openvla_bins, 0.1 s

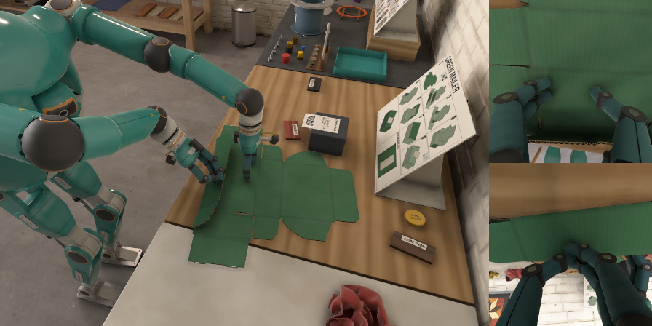R -77 42 948, 64 63 43, 20 -68 71, 0, tips 0 0 142, 12 -1 143, -12 -1 144. L 13 14 1025, 0 71 70, -12 69 -71, 60, tips 0 39 146, 12 -38 147, -12 -38 147. Base. Camera 742, 1 -72 -70

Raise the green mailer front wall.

129 127 128 128 128 128 1 128 128 128 128 128 128 128 128 128 128 128 128 128 128 128 121 128 128 128 128 129 128 128 128 128 128 128 128
